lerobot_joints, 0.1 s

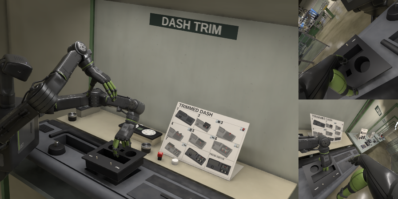R joints 132 1 -76 72 -90 105 -109, 422 71 384, 0 0 -100, 100 0 0, 96, tips 15 -12 123, 21 106 124, 4 106 125, -13 107 122, -28 104 102. L joints 95 37 -87 72 122 -89 -84, 515 169 84, 12 4 -99, 49 87 9, 81, tips 15 1 124, 24 -95 125, 6 -95 125, -10 -43 56, -22 -42 51. Torso joints 366. Base. Camera 782 -1330 887, -10 94 -33, 99 13 8
{"right_j1.pos": 132.3, "right_j2.pos": 1.2, "right_j3.pos": -75.5, "right_j4.pos": 71.6, "right_j5.pos": -89.6, "right_j6.pos": 105.5, "right_j7.pos": -109.0, "right_grip.pos": 100, "right_thumb_x.pos": 14.9, "right_thumb_y.pos": -11.9, "right_thumb_z.pos": 123.1, "right_index_x.pos": 21.1, "right_index_y.pos": 105.6, "right_index_z.pos": 124.2, "right_middle_x.pos": 3.9, "right_middle_y.pos": 106.2, "right_middle_z.pos": 125.3, "right_ring_x.pos": -12.6, "right_ring_y.pos": 106.7, "right_ring_z.pos": 121.6, "right_little_x.pos": -28.2, "right_little_y.pos": 104.3, "right_little_z.pos": 102.2, "left_j1.pos": 94.5, "left_j2.pos": 37.1, "left_j3.pos": -86.9, "left_j4.pos": 72.3, "left_j5.pos": 122.5, "left_j6.pos": -88.9, "left_j7.pos": -84.3, "left_grip.pos": 85, "left_thumb_x.pos": 15.4, "left_thumb_y.pos": 1.3, "left_thumb_z.pos": 124.5, "left_index_x.pos": 23.6, "left_index_y.pos": -94.7, "left_index_z.pos": 125.3, "left_middle_x.pos": 6.5, "left_middle_y.pos": -95.0, "left_middle_z.pos": 125.4, "left_ring_x.pos": -10.4, "left_ring_y.pos": -42.7, "left_ring_z.pos": 56.0, "left_little_x.pos": -22.1, "left_little_y.pos": -42.1, "left_little_z.pos": 51.0, "t1.pos": 365.8, "forward.pos": 0.0, "left.pos": 0.0, "turn_left.pos": 0.0}

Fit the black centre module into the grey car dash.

{"right_j1.pos": 132.3, "right_j2.pos": 1.2, "right_j3.pos": -75.5, "right_j4.pos": 71.6, "right_j5.pos": -89.6, "right_j6.pos": 105.5, "right_j7.pos": -108.9, "right_grip.pos": 100, "right_thumb_x.pos": 14.9, "right_thumb_y.pos": -11.9, "right_thumb_z.pos": 123.1, "right_index_x.pos": 21.1, "right_index_y.pos": 105.6, "right_index_z.pos": 124.3, "right_middle_x.pos": 3.9, "right_middle_y.pos": 106.2, "right_middle_z.pos": 125.3, "right_ring_x.pos": -12.6, "right_ring_y.pos": 106.7, "right_ring_z.pos": 121.6, "right_little_x.pos": -28.2, "right_little_y.pos": 104.3, "right_little_z.pos": 102.2, "left_j1.pos": 93.7, "left_j2.pos": 37.8, "left_j3.pos": -86.2, "left_j4.pos": 72.6, "left_j5.pos": 123.1, "left_j6.pos": -88.4, "left_j7.pos": -85.5, "left_grip.pos": 69, "left_thumb_x.pos": 17.5, "left_thumb_y.pos": -38.8, "left_thumb_z.pos": 121.5, "left_index_x.pos": 22.5, "left_index_y.pos": -72.3, "left_index_z.pos": 125.3, "left_middle_x.pos": 6.0, "left_middle_y.pos": -75.7, "left_middle_z.pos": 123.3, "left_ring_x.pos": -10.1, "left_ring_y.pos": -42.1, "left_ring_z.pos": 56.2, "left_little_x.pos": -21.8, "left_little_y.pos": -42.1, "left_little_z.pos": 51.2, "t1.pos": 365.9, "forward.pos": 0.0, "left.pos": -0.2, "turn_left.pos": 0.0}
